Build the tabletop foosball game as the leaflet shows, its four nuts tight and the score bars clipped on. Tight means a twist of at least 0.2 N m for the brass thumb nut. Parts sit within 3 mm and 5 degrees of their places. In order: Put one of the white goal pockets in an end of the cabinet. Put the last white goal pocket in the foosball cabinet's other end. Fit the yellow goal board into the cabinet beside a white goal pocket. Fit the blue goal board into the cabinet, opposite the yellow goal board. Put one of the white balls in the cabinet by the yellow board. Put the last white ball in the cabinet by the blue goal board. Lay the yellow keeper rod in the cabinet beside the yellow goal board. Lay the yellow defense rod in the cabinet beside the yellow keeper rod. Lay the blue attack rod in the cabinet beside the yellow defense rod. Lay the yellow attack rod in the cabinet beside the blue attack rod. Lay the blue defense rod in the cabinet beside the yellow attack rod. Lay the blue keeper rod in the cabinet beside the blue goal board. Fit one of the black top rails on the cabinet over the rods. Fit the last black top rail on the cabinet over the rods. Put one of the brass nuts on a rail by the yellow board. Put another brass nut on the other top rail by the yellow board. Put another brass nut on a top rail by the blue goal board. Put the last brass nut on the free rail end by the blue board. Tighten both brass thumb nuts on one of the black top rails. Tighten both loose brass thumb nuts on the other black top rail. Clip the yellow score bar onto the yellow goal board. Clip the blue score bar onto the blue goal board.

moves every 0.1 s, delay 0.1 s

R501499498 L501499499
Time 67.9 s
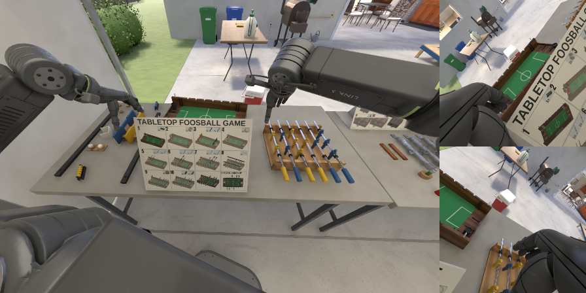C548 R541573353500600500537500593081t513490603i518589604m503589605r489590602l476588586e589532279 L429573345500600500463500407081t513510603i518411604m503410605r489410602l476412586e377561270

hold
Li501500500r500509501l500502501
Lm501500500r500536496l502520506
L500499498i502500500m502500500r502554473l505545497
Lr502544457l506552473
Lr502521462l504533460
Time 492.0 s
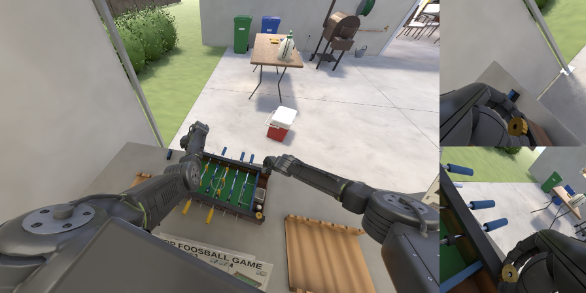C548 R560663354500600500499500600018t513523604i521552605m505554605r492536547l482535543e592585271 L455663392500600500594500465021t513478605i520444605m506445606r492466556l482467550e470604309

L500499498500504500500t500495499i500502500m499504499
L500499498501506500500t500489497i499504498m499506497r500500499l501500499
L501499498501510500500t501484496i499506498m499508497r500500497l501500498
L500499498500525500500m500508497
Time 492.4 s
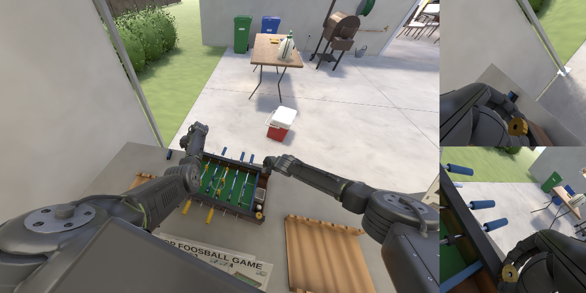C548 R560663354500600499499501600018t513523604i521552605m505554605r492536547l482535543e592585271 L455663392500600500592500461020t513478605i520446606m505446606r492466555l482467550e470606307

L500499499500538500500t500485496l501500498
L500499498500534500500r500500498l500500498
L500498499501521500500t500484495i498507497m500509496r500500498
Lr500500498l500500498
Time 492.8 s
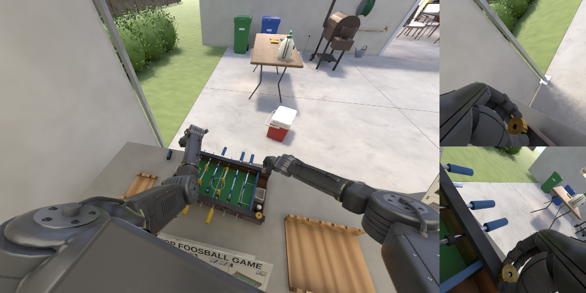C548 R560663354500600500499500600018t513523604i521552605m505554605r492536547l482535543e592585271 L455663393500600499575499434018t514477605i520446605m505446606r492467552l483467547e468612301

Lt499488497i499505499m500507498r500500498
Lr500500498l500499498
L500498498r500500498
Ll500499498
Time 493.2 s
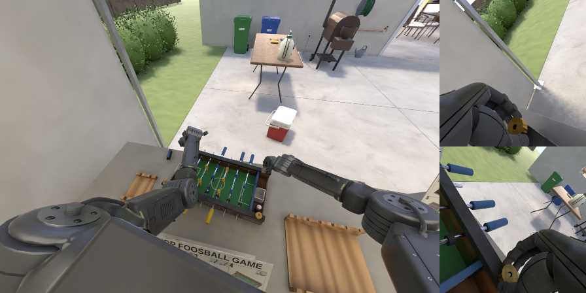C548 R560663354500600500499500600018t513523604i521552605m505554605r492536547l482535543e592585271 L455663393500600500570500428019t514477605i520446605m506446606r492467550l482467545e468614299

hold
L500499498500505500500t499488497i499505498m499507497r499499499
L500499498500513500500
L500499499500527500500e476512490
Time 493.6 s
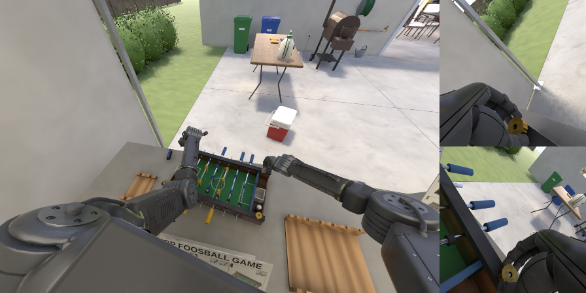C548 R560663354500600499499501600018t513523604i521552605m505554605r492536547l482535543e592585271 L455663392500600500568500427019t514477605i520446605m505446606r492466548l482466543e468614299

L500498499501543500500e448515488
L500499498500557500500t498487496i499506498m500507497r500499499l500499499e429512489
L500499497500565500500t499485495i499506498m500508497
L500499497500568499500t499483495r500499499
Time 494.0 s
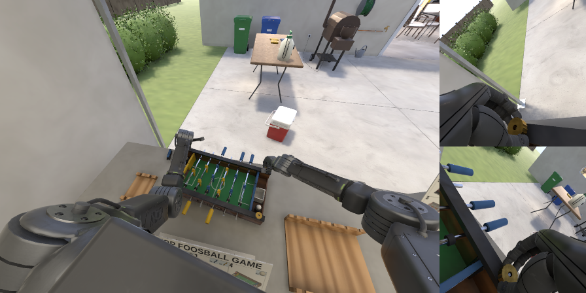C548 R560663355500600500499500600018t513523604i521552605m505554605r492536547l482535543e592585271 L455663393499600500527500404018t513477605i520446605m505446606r491465548l482465543e455618295

L500499497500568499500i499507498r500499500
L500499498500568499500m500509496
L499499499500568499500m500510496r500499500
L499498499501557498500
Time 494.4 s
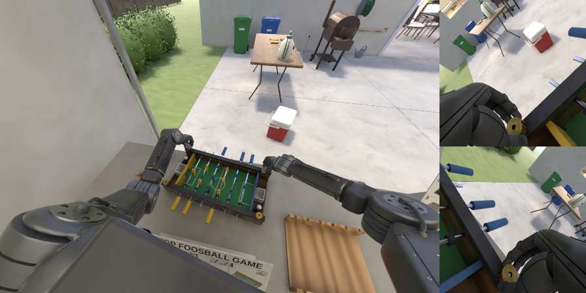C548 R561663355500600500499500600018t513523604i521552605m505554605r492536547l482535543e592585271 L455663393498600499453498412018t512476605i520447605m505446606r492465547l482465542e437615298

L499498499501536498500
L499498499501517498500
hold
hold
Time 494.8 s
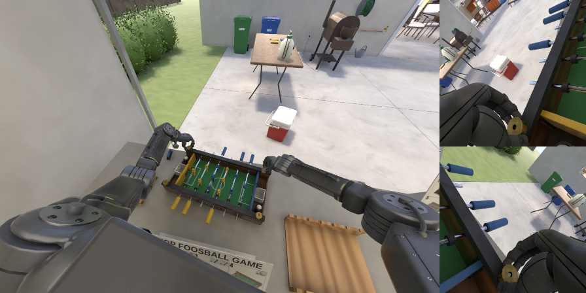C548 R561663355500600500499500600018t513523604i521552605m505554605r492536547l482535543e592585271 L455663393500600500423500437018t513477605i520447605m505446606r492464547l482465542e434607306

hold
L500498498500498500500t499488497i499505499m500507498
L500498498500495500500t500496499i500502499m500502499
L500498499500488500500t500501500i500499500m500499500
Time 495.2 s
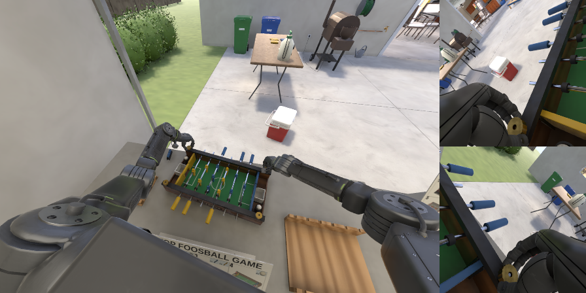C548 R561663355500600499499501600018t513523604i521552605m505554605r492536547l482535543e592585271 L455663393500600500422500437018t513477605i520446605m505446606r492464547l482465542e434607307

L500498499500480500500t500501500i500499500
L500498498500471500500t500502500i500498500m500499500
L500498498500463500500t500502500i500498500m500498500
L501499498500459500500t500505500i500495500m500494499r500501501l500501501e514520480
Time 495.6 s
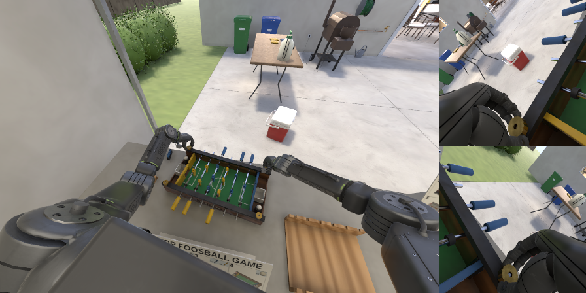C548 R561663354500600499499501600018t513523604i521552605m505554605r492536547l482535543e592585271 L455662393500600500439500421023t513479605i520444605m505443606r492464547l482465542e433610303

L501500498501459500500t500507500i499490500m500490499r500501504l501502502
L501500499501470500500m500493499r500501503l500501503
Li500496500r500501506l501502504
Lr500501504l500501505
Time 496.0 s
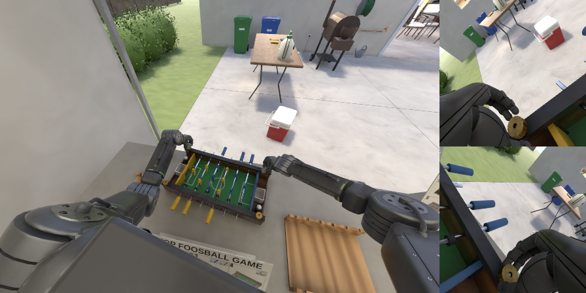C548 R561663355500600499499501600018t513523604i521552605m505554605r492536547l482535543e592585271 L455663393501600500475500403038t513485605i520434605m505435605r492465550l482466545e437616296

Lr500501504
Li500501500m500501500r500500502
Ll500500501
Lt500494500i500505500m500505500r500500501
L502498498500502500500
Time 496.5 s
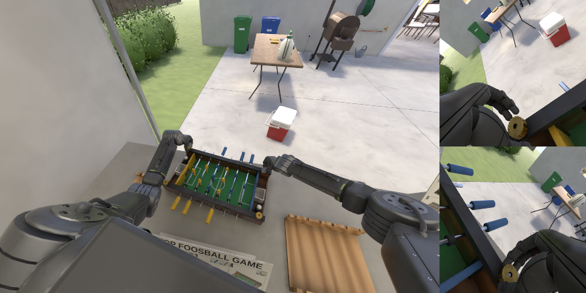C548 R561663355500600499499501600018t513523604i521552605m505554605r492536547l482535543e592585271 L455663393500600500478500402038t513486605i520435605m505435605r492466555l482467549e438616296

L502498498500503500500i500505500m500505500
L502498498500504500500t500495500i500505500m500505500
L501498498500504500500t500495500i500505500m500504500
L501498499500504500500t500495500i500505500m500504500
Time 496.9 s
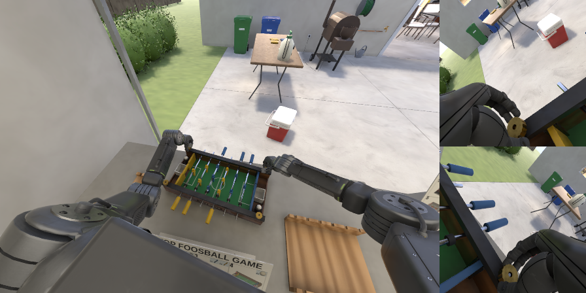C548 R561663355500600499499501600018t513523604i521552605m505554605r492536547l482535543e592585271 L455663392500600500476500403026t513480605i520441605m505441605r492466556l482467550e438616296

Rt502514496i498493498 L501498499500504500500t500497500i500505500m500505500
L501499499500504500500t500500499i500505500m501500500
L501499499500505500500t500493498i499502499m500501499
L500499499500507500500t501486496i499504498m500504498r500500498l501499498
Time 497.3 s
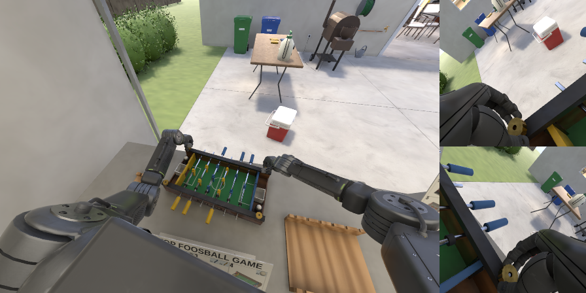C548 R561663355500600499499501600018t513523604i520552606m505554605r492536547l482535543e592585271 L455662393500600500471500404021t513478605i520445606m505444606r492466556l482467550e437616297

L500499498500515500500t501482495i499506498m500507498
L500498498500527500500m500506498r500500497
L501498498500538500500i499507498l500500498
L501499498501544500500t501487496i499506498m500505498r500500498
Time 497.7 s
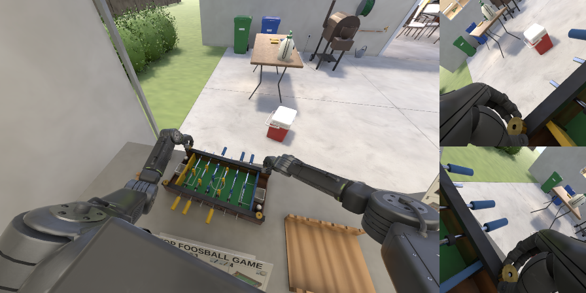C548 R561663355500600500499500600018t513523604i520552606m505554605r492536547l482535543e592585272 L455663392500600500457500410019t513476604i520445605m505445605r492466554l483467548e435614299

L501498499501538499500t501489497i499505498r500500498l500500498
L501498499501525499500t501487496i499506498r500500498l500500498
Lt501484495r500500498
Lm500505498r500500498l500499498
